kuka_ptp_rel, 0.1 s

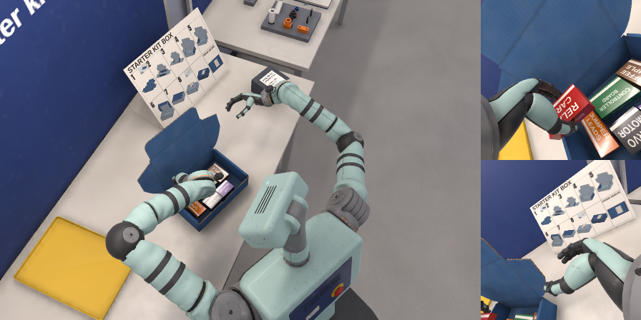R joints 54 64 -16 85 125 -62 68, 643 -238 980, -3 96 -28, 97 -4 -25, 50, tips 13 8 105, 18 71 105, 4 71 105. L joints 129 51 -102 117 96 -88 133, 527 64 917, 2 1 -100, -99 -16 -2, 47, tips 13 -9 104, 17 -68 105, 3 -68 105. Torso joints 140. Base. Camera -58 319 2137, 39 -33 -86, -64 -77 0

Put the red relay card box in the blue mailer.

R: GRIP(50.1)
L: PTP_REL {A1 -0.17, A2 -3.88, A3 0.47, A4 -3.57, A5 0.61, A6 -0.13, A7 0.04}
L: GRIP(32.5)
